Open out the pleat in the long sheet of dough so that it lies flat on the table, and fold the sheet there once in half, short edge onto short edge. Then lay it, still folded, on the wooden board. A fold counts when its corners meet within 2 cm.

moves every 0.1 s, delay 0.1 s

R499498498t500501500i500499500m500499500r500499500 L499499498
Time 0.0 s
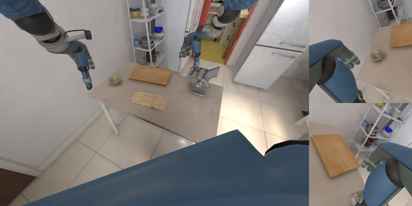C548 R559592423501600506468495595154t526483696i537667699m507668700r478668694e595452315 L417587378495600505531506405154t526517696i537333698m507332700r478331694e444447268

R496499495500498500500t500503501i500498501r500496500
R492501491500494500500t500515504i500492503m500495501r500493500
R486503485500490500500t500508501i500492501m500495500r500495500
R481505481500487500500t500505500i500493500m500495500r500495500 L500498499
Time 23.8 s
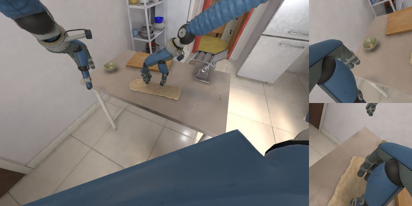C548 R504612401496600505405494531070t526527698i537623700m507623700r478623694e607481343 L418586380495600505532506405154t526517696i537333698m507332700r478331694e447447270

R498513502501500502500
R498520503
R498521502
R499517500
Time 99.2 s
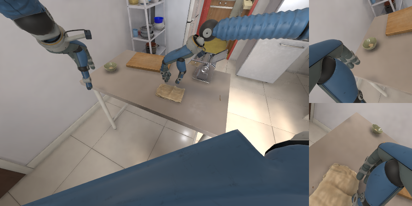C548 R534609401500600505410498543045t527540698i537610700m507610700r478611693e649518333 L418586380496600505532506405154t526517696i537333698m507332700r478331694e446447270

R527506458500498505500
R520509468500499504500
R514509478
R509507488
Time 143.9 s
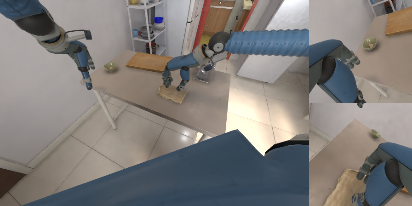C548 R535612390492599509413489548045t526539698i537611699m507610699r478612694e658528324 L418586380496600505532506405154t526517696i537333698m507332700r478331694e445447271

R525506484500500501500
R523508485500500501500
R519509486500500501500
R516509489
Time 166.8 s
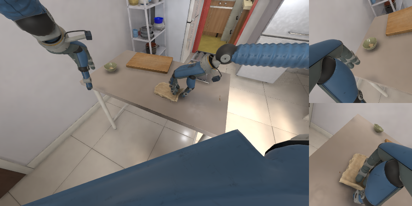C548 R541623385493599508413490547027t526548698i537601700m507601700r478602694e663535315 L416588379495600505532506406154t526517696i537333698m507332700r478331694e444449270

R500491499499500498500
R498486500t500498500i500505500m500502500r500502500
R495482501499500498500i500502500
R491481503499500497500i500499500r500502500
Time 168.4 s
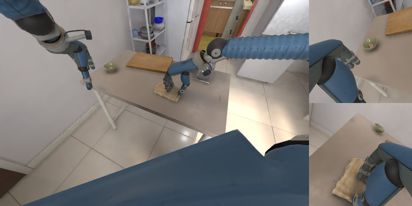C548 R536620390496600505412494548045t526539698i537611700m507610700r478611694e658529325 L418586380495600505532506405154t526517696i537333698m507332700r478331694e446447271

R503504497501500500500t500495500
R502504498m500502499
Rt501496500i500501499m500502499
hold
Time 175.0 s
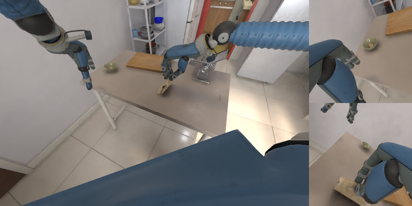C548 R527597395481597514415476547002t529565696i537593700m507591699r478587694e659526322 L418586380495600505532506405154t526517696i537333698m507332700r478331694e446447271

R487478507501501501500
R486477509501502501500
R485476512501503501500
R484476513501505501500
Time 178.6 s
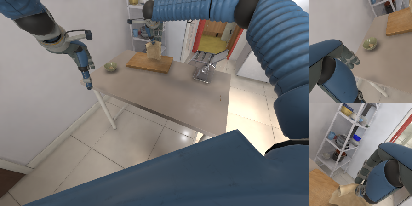C548 R501581484509592538514461591001t524564696i538591700m507592700r478586694e581513363 L418586380495600505532506405154t526517696i537333698m507332700r478331694e447446270

R507504525504507499500
R508502524504506499500
R509502522503506500500
R509503521503505500500
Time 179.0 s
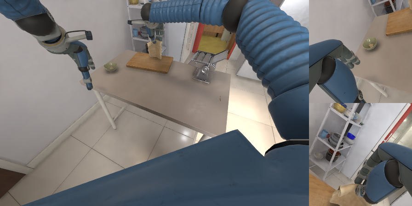C548 R503583492513591540520459589001t524564696i538591700m507592700r478586694e573516364 L418587379495600505532506405154t526517696i537333698m507332700r478331694e447447270

R509503519503505500500
R508502516503504499500
R506500510
R504499504502502499500
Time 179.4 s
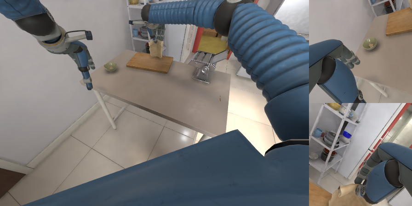C548 R506585499515590540525457587001t524564696i538591700m507592700r478586694e566520365 L418587379495600505532506405154t526517696i537333698m507332700r478331694e447447270

hold
hold
hold
hold
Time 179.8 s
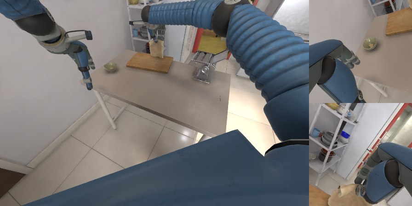C548 R507585500516590541526456586001t524564696i538591700m507592700r478586694e566520365 L418586379495600505532506405154t526517696i537333698m507332700r478331694e447447270

hold
hold
hold
hold
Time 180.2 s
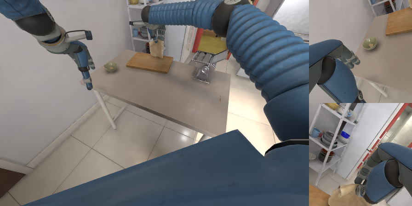C548 R507585500516590541526456586001t524564696i538591700m507592700r478586694e566520365 L418586379495600505532506405154t526517696i537333698m507332700r478331694e447447270

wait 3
R503494501502499499500
R505491504504499498500
R507490509507499498500
R507491513508499498500e493514502
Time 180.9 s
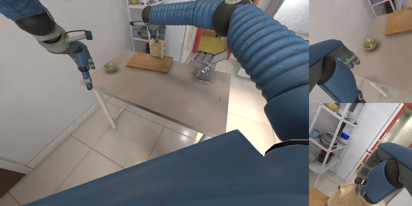C548 R508584502517588544524453585001t524564696i538591700m507592700r478586694e567520365 L419586379495600505532506405154t526517696i537333698m507332700r478331694e447447270

R506496514508498498500
R506501514506498498500
R504505509
R501508502501499500500
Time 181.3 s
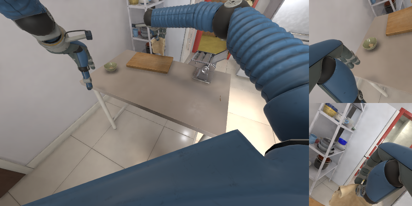C548 R510584507517585550521447582001t524565696i538591700m507592700r478586694e567522365 L418586379495600505532506405154t526517696i537333698m507332700r478331694e447446270

R498510494498500501500
R497510488497500501500
R495508485496500502500
R494507482496500501500
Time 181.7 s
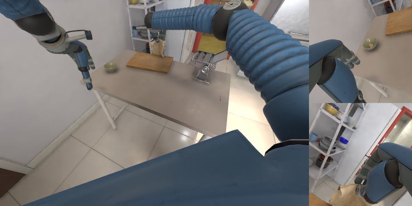C548 R510587506516586548522449583001t524565696i538591700m507592700r478586694e567523365 L418586379495600505532506405154t526517696i537333698m507332700r478331694e447446270

R494506480495500501500
R494506479494500501500
R494508478494500501500
R493509478494500501500
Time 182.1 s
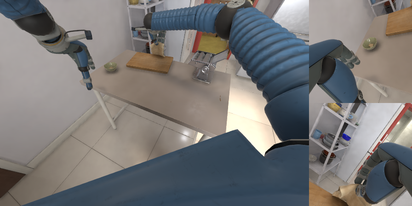C548 R508590500515589544522454586001t524565696i538591700m507592700r478586694e569522365 L418586379495600505532506405154t526517696i537333698m507332700r478331694e447446270

R494512479493500501500
R494514480493500502500e495511502
R495516481492500502500e495513502
R495518480492500502500
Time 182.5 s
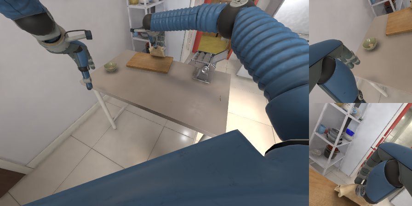C548 R506595493513592538523460589001t524564696i538591700m507592700r478586694e571522365 L418586379495600505532506405154t526517696i537333698m507332700r478331694e447446270

R495517481493501502500
R495516483493500502500
R495514485493500501500
R496511488494500501500
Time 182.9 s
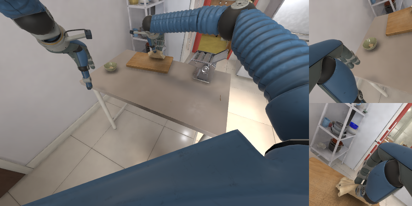C548 R504601487511594531524467591001t524564696i538591700m507592700r478586694e572523366 L418586379495600505532506405154t526517696i537333698m507332700r478331694e447446269

R497506492
hold
R499499497499500500500
R499498497499500500500
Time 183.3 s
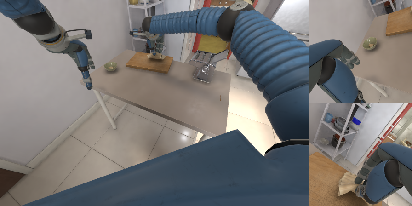C548 R503604485510596527524471593001t524564696i538590700m507592700r478586694e572524366 L418586379495600505532506405154t526517696i537333698m507332700r478331694e447446270

hold
R500497498
hold
R500495500
R501492502
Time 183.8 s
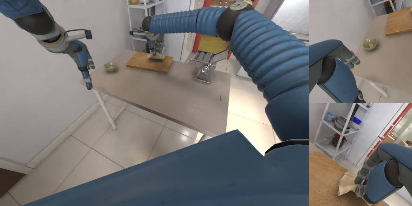C548 R503604485510596526524472593001t524564696i538590700m507592700r478586694e572524366 L418586379495600505532506405154t526517696i537333698m507332700r478331694e447446270

R502487505
R503482508
R504478511501500500500
R505475513502500500500e487504501
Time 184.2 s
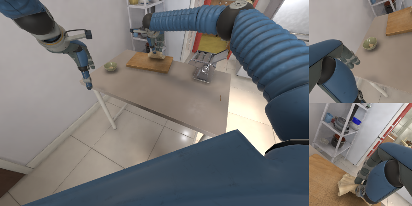C548 R504601487510596526524472593001t524564696i538590700m507592700r478586694e571523366 L418586379495600505532506405154t526517696i537333698m507332700r478331694e447446269

R506475514
R506475515503500499500
R506477514
R504477512503500499500
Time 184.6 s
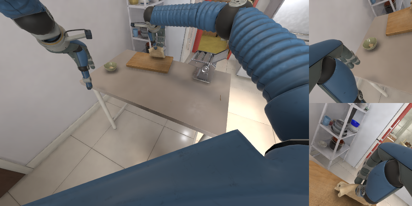C548 R506594492511596527524471593001t524564696i538590700m507592700r478586694e570522365 L418586379495600505532506405154t526517696i537333698m507332700r478331694e447446269

R503480509
R503484507
R502488505502501500500
hold
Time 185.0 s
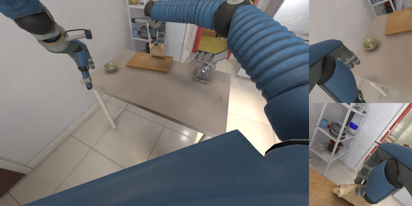C548 R507588496511595529523470592001t524564696i538590700m507592700r478586694e567521365 L418586379495600505532506405154t526517696i537333698m507332700r478331694e447446269

hold
hold
hold
hold
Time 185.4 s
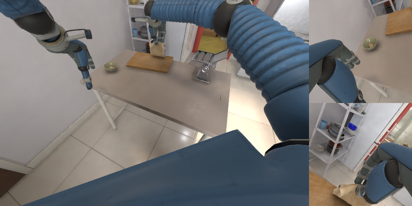C548 R507588497511595530524469592001t524564696i538590700m507592700r478586694e567520365 L418586379495600505532506405154t526517696i537333698m507332700r478331694e447446269

hold
R500492497502498499500
R499488497503496499500
R499483497504495499500
R499482496504494499500
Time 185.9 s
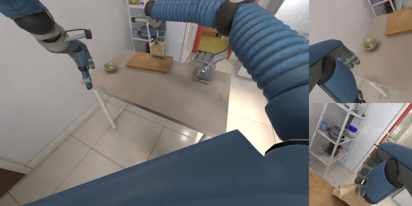C548 R507585497511594533521466592001t524564696i538591700m507592700r478586694e570519365 L418586379495600505532506405154t526517696i537333698m507332700r478331694e447446269

R498486495503492499500
R497491494502490499500e514504501
R496495493501488500500
R495497492501487500500
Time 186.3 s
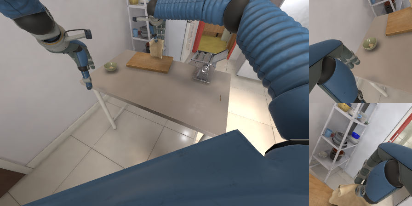C548 R507582496509593536513463592001t525564696i538591700m507592700r478586694e574517364 L418586379495600505532506405154t526517696i537333698m507332700r478331694e447446269

R496498491502486500500
R495497490502485500500
R495496490503484500500
R495497491502482500500
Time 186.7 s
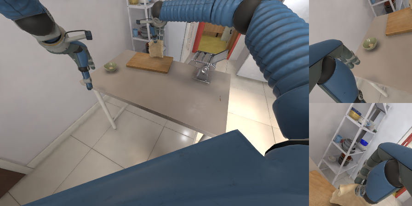C548 R505583494504592539498461592001t525564696i538591700m507591700r478586694e583517364 L418587379495600505532506405154t526517696i537333698m507332700r478331694e447447270

R494498491503481500500
R495499491502481500500e522512498
R495499490503480500500e521513498
R495499490503480501500
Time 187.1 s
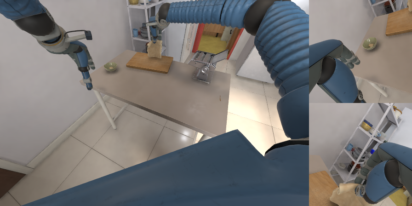C548 R503583493497591542479458588001t526564696i538591700m507591700r478586694e592518363 L418586379496600505532506405154t526517696i537333698m507332700r478331694e446447270

R494499489503479501500
R495499490503479502500
R494498490503479502500
R495499490502480502500
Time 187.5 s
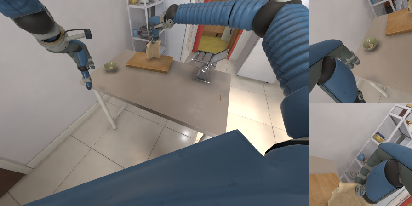C548 R501583490487589543459455580000t527565696i538591700m507590700r478586694e599519361 L418586379495600505532506405154t526517696i537333698m507332700r478331694e447446269

R495499490502481502500
R495498491503482502500
R496498492503482502500
R495498492503482502500
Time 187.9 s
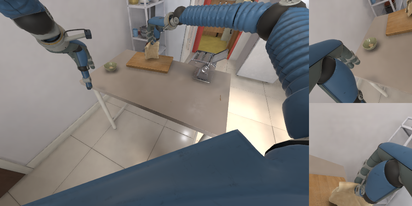C548 R499584488477588541444453568000t528565696i538592700m507590699r478586694e604521360 L418586379495600505532506405154t526517696i537333698m507332700r478331694e447446269

R495500493502483502500
R495500493502484503500
R495500492502484503500
R496500492502485503500
